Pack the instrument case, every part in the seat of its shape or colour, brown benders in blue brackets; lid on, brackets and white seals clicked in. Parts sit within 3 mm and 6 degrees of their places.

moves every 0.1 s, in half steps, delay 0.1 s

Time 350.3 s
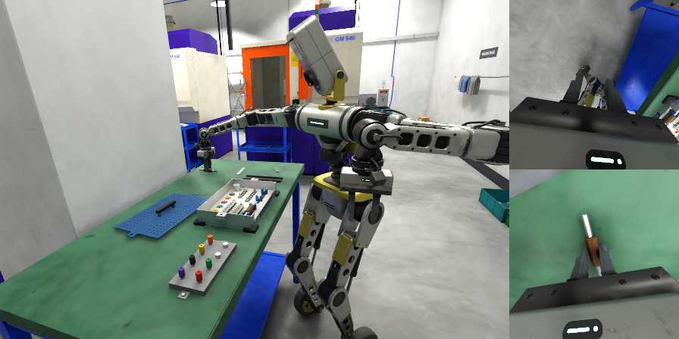C518 R426615608500600500543500590018e496542613 L560582393500600500407500536040e632537393

hold
hold
R501474498500502500500
R504444493500508500500
R519422472500516500500
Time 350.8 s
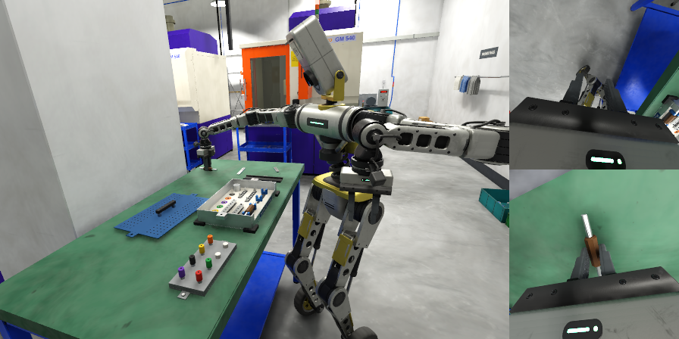C518 R426611608500600500544500590018e496541614 L560582393500600500407500536040e632537393

R536414449500524500500
R551430426500530500500
R563456409498532499500
R569478401499536498500
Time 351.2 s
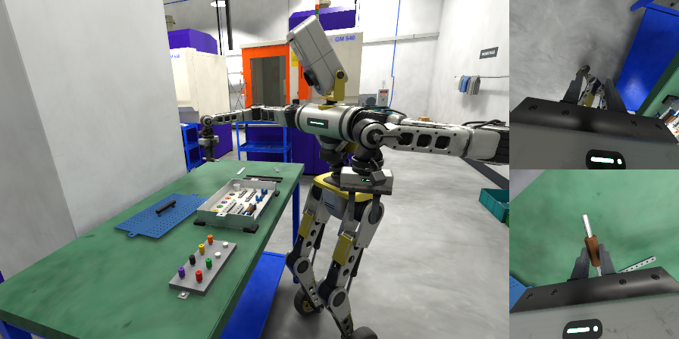C518 R435595595499600501560500580018e502537618 L560582393500600500407500536040e632537393

R570492398499540498500
R572498396498540499500
R572502396498542499500
R572502396499544498500
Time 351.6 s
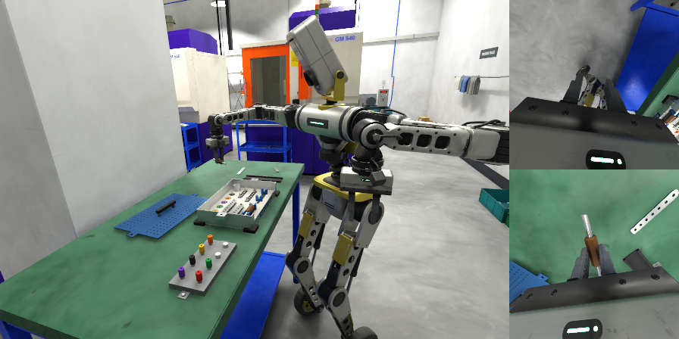C518 R450593573500600500581500559018e505536620 L560582393500600500407500536040e632537393

R572500396499544498500
R570500397500544500500
R570502398500544500500
R570502398498544499500e443510449
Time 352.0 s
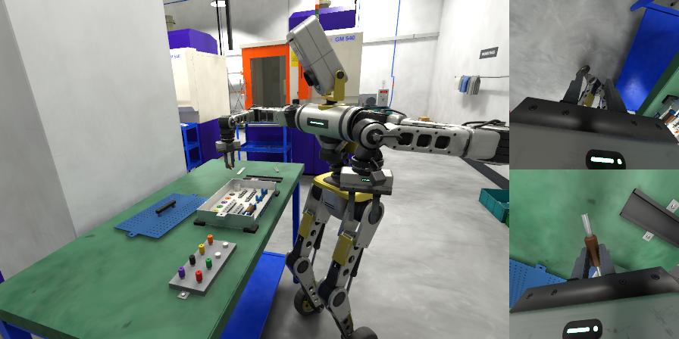C518 R466593550500600501596500529018e499538616 L560582393500600500407500536040e632537393

R570500398498544499500
R570498397500542500500
R572500396499540498500
R570502398498538499500
